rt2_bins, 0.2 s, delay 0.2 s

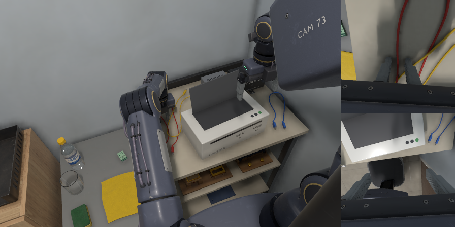R 402 -192 288, 0 0 -100, 0 -100 0, 110. L 639 85 12, 0 0 -100, 7 -100 0, 26. Base. Camera -79 183 825, 67 -12 -74, -27 -96 -9

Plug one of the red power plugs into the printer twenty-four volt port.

0 128 128 128 128 128 128 0 128 128 128 128 128 128 216 128 128 128
